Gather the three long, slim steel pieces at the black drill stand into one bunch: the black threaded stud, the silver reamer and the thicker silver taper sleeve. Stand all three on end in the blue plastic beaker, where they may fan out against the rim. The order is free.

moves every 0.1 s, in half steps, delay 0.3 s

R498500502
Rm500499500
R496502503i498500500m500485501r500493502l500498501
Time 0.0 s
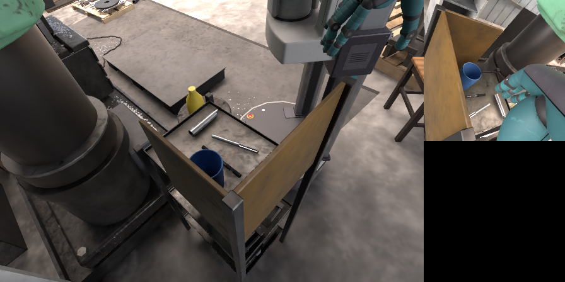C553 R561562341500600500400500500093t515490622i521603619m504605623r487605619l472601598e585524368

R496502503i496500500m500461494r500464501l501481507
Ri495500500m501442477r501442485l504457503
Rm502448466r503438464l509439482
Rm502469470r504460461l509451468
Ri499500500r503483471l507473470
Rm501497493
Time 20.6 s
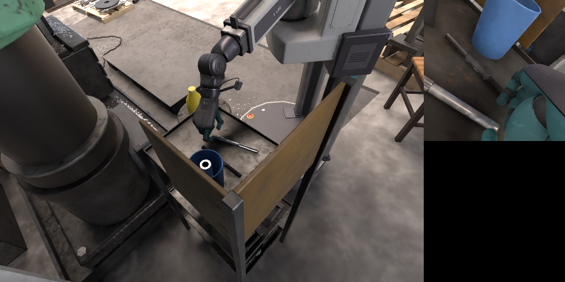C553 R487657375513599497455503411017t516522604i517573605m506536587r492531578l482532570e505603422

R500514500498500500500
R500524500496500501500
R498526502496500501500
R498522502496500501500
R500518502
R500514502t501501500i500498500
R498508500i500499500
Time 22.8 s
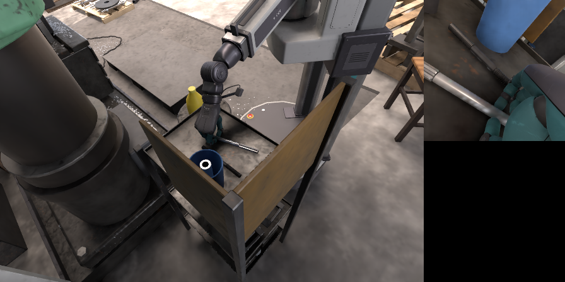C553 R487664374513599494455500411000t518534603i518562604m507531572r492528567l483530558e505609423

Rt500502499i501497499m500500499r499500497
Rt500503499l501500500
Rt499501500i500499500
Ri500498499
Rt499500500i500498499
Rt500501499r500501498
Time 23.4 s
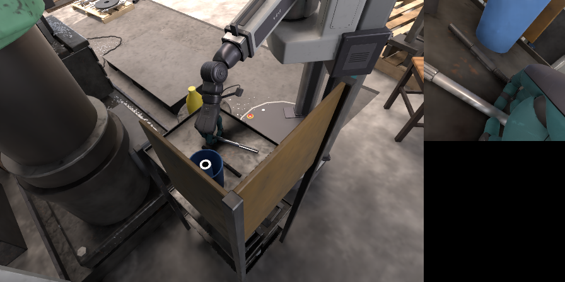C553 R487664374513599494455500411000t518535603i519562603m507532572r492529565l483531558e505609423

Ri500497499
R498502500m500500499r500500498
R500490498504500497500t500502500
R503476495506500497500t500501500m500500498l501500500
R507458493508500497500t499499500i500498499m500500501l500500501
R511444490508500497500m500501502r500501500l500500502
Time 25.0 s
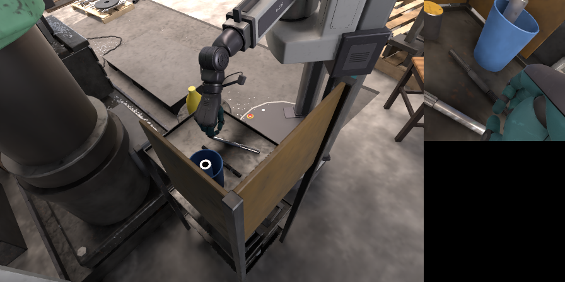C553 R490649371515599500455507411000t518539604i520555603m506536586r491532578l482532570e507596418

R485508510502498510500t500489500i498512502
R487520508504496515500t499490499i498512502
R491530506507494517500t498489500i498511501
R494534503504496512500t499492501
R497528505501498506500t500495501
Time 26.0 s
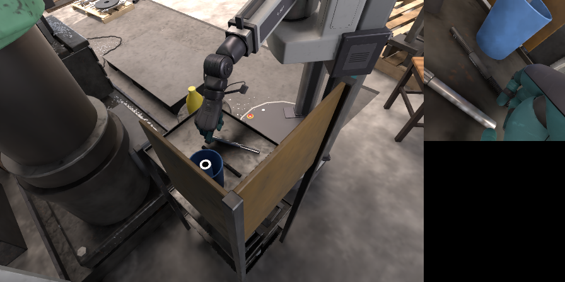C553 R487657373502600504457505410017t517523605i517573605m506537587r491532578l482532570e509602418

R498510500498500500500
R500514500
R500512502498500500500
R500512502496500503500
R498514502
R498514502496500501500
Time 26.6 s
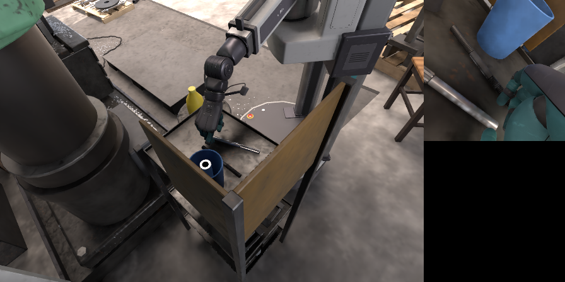C553 R487659373502600503457504410017t517523605i517573605m506537587r491532578l482532570e509604418

R498514500496500501500
R500514502
R500514500
R500512500
R498512502
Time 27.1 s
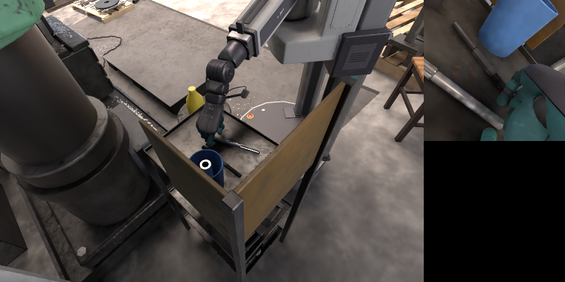C553 R487662373500600501457501410017t517523605i517573605m506537587r491532578l482532570e510607419

R498500502
hold
hold
hold
hold
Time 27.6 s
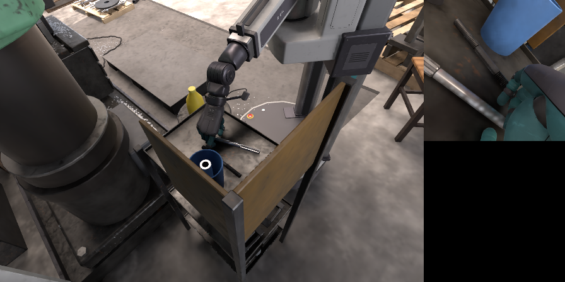C553 R487662373500600500457500410017t517523605i517573605m506537587r491532578l482532570e510608419

hold
R498506502
R498508502t500502499i500498500
Rt500505499i500495500
Ri500496501
Ri500496501
Rt500502500i500496500
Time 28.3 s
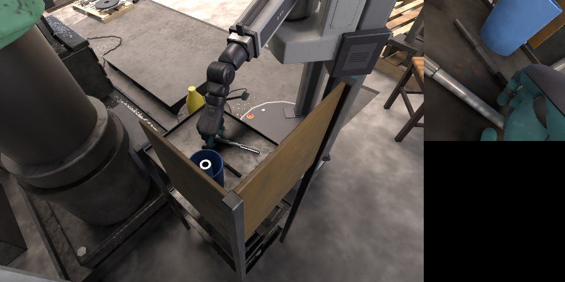C553 R487663373500600500457500410016t517523604i517573605m506537587r491532578l482532570e510608419

hold
Rt500502500i500496500
Rt500503500i500496500
hold
Rt500503500i500496500
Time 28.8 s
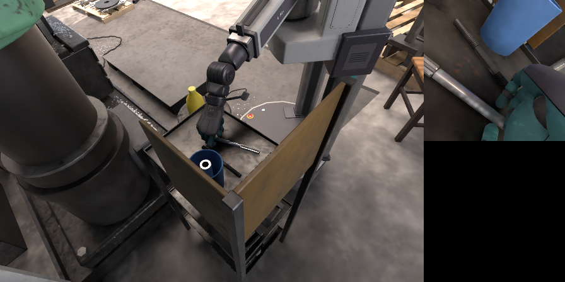C553 R487663373500600500457500410009t517528604i518567604m506537587r491532578l482532570e510608419

Ri501496500
Rt501498500
Ri501496500
Rt501501499i500499500
Rt500505499i500498499m500499497r500499497l501500498
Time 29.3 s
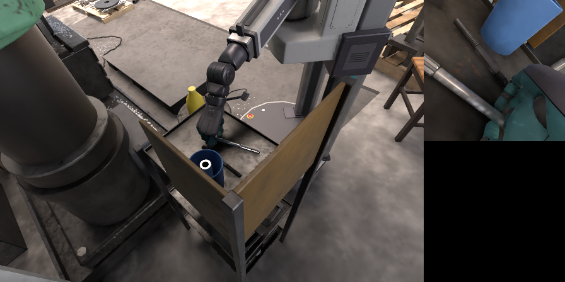C553 R487663373500600500457500410002t517532604i519561604m506537587r491532578l482532570e510608419

Rt500508498i500496498m500498496r500499496l501499496
Ri501495498m500498496r500499496l502499496
Rt500507497i501493497m500498496r500499496l502499496
Rm500498496r500499496l502500496
Rm500498496r500499496l501499496
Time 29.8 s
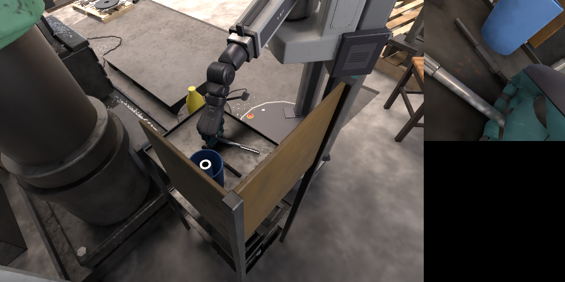C553 R487663373500600500457501410000t518533604i519560603m506535584r492531575l483531566e510608419

Rm500499496r500499496l501499496
Rm500499496r500499496l500499496
R500496500m500499496r500499496
R502486500502500500500m500499496r500499496
R506474497504500497500m500499496r500500496l500501499
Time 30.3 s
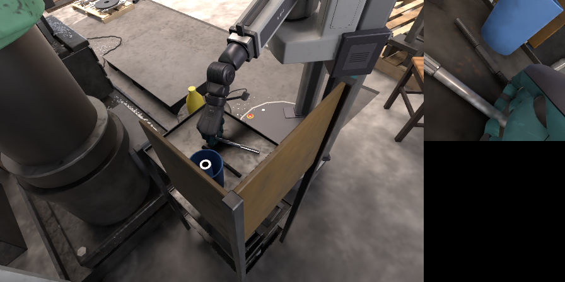C553 R487663373500600500457500410000t517534604i519560603m507533578r492529570l484530560e510608419

R507464495506500497500
R511452490506500497500m500500497r500500496l500501499
R515442490506500497500
R517438489
R518434489m500501498r500500498
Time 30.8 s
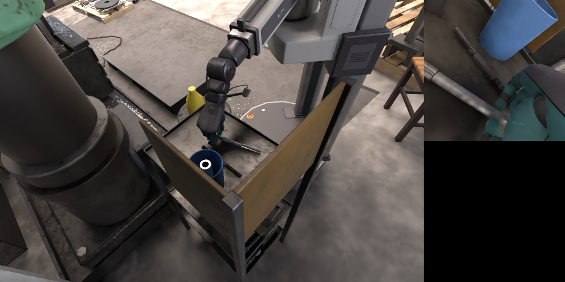C553 R489657372502600504457504410000t517535604i519560604m507532573r492529566l483531557e511600416

R517434489
R515434490498500500500
R515434490
R513434490
R506434489
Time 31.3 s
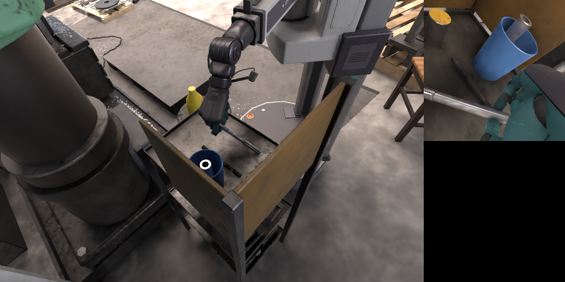C553 R494637368502600505457506410000t517535604i519560604m507533570r492529564l483531556e515586413

R502432486500502498500
R497424478498510500500
R490420473496516501500
R480420467496522501500
R473422460496526501500
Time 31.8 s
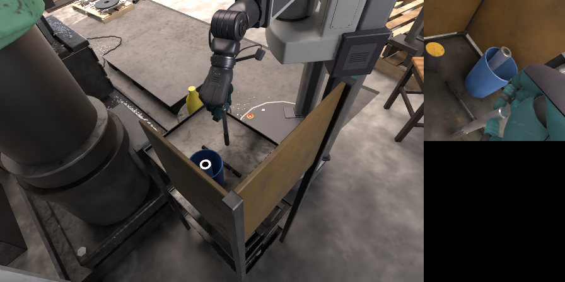C553 R496617364502600505454505411000t517535604i518560604m507533570r492529564l483531556e517570409

R470424454496526503500
R470426452496526503500
R468436450496522503500
R467448448498518502500
R470460452498512502500
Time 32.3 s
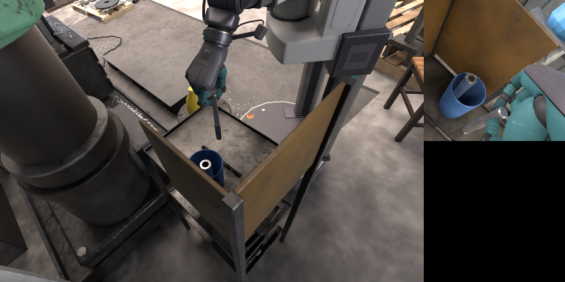C553 R490597353501600501437502423000t517535604i519560604m507533570r492529564l483531556e515553396

R475472459498506502500
R483486470
R489494480498502500500
R492498491
R496500499
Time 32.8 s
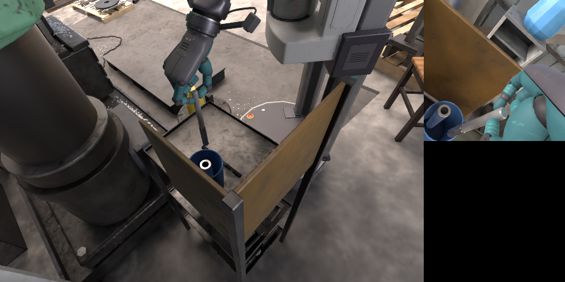C553 R483585339500600500428500431000t517535604i519560604m507533570r492529564l483531556e511544383

hold
hold
hold
R501512506498500500500
R503526508496500501500
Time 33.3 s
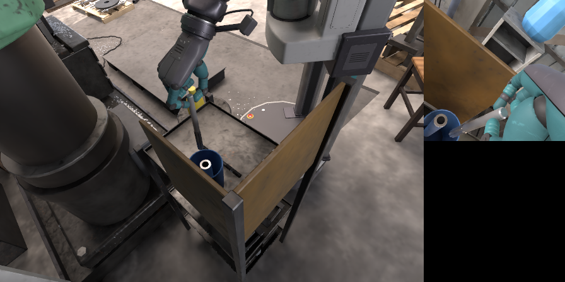C553 R482585338500600500427499432000t517535604i518560604m507533570r492529564l483531556e510544381

R506542509494500499500
R506556509492500499500
R505566507492500501500
R505572507494500501500t500504498i502491495
R503576506496500499500
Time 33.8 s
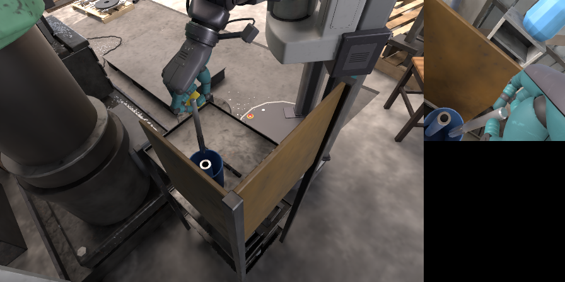C553 R483592339500600496427497432000t517535604i518560604m507533570r492529564l483531556e512552385

R500576502
R500574502
R500570502
R498560502
R498548502
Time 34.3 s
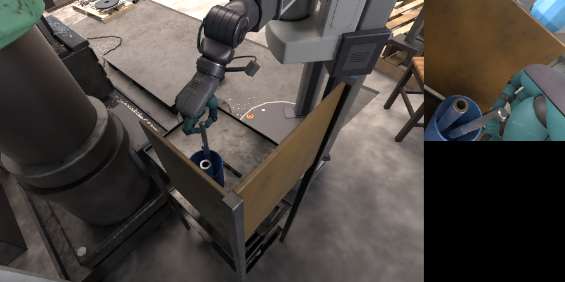C553 R484612339500600493427495432000t517534605i519560604m507533570r492529564l483531556e513570387

R496534503
R496522503
R496512503
Rt500504498i501494497
Rt500501499i500498499r500500499
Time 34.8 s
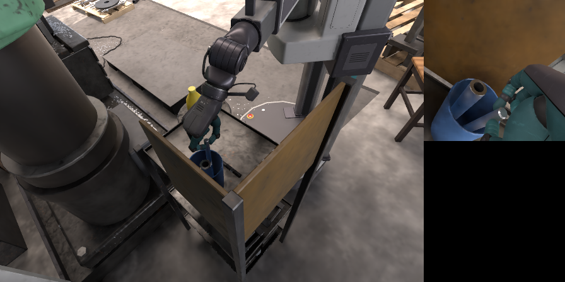C553 R484626339500600492427495432000t517534604i519560604m507533570r492529564l483531556e513580387

Rt500499500i500501501r500500501
Rr499500500
Ri500501500r500500499
Rt500499500i500501500r500500499
Rt500496500i500503500
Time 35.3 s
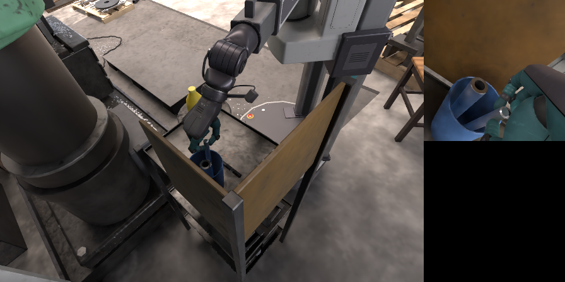C553 R484627339500600492427495432000t517533604i519561605m507533570r492529565l483531557e513580387

Rt500492501i499507501m500500505r500500503l500500503
Rt500491501i498509501m500502510r499501506l500500505
Rt500495500i499506501l500501510
Rt500499499i499502500m500503509l500500506
Rm499502507r500501503
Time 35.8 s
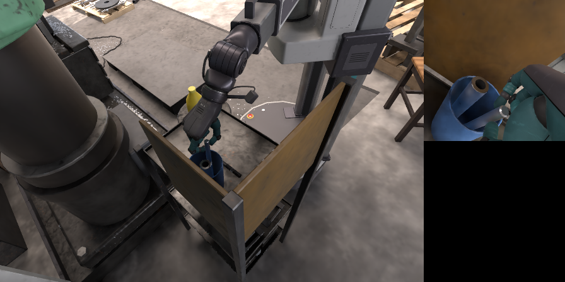C553 R484627339500600493427495432007t517527605i519566605m507533572r492529566l483531558e513580387

Rm499502506r500501503l500500502
Rm500501503r500501503l500501502
Rm500501502r500501503l500501502
Rr500501503l500501502
Rl500501505
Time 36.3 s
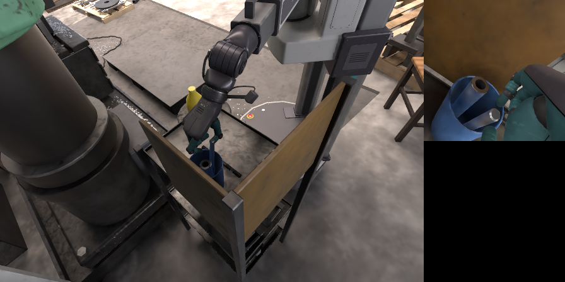C553 R484627339500600493427495432014t517524604i517570605m506536585r492530574l482531565e513580387

R498500502m500500501r500500502
R498486502
R499470504
R501456506
R502450510i500501500
R498460514
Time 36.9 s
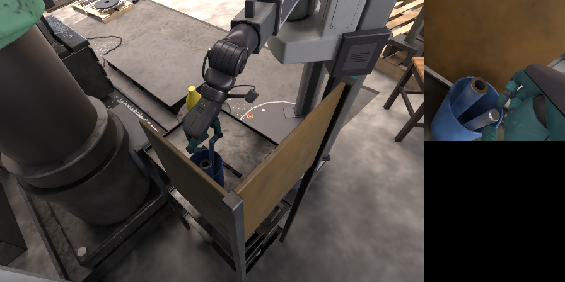C553 R484623339499600492427494432014t517525604i517570605m506536587r492531579l482532570e513577388

R493480521t500499500
R489506532
R486528541502498500500i500501500
R483552545504498499500
R481570548506498499500
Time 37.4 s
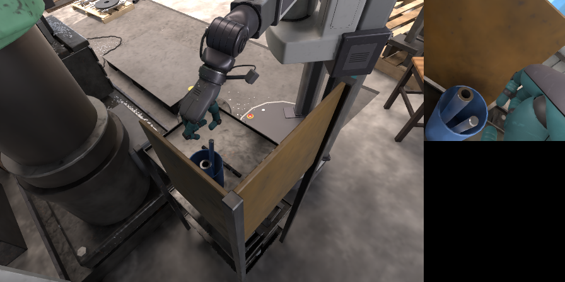C553 R484615343500600492427494432015t517524604i517571605m506536587r492531579l482532570e513571392

R481582548506498499500
R483588545506498501500
R486590541506498501500
R490590536506498499500
R492584528
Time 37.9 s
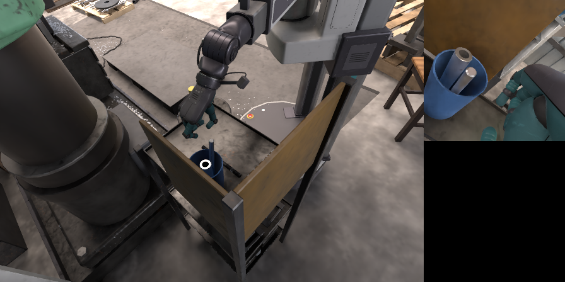C553 R479634357500600497429498430016t518524604i517572606m506536587r492531579l482532570e509586402

R495574517502500500500
R497556509
R499538504
R499520504
hold
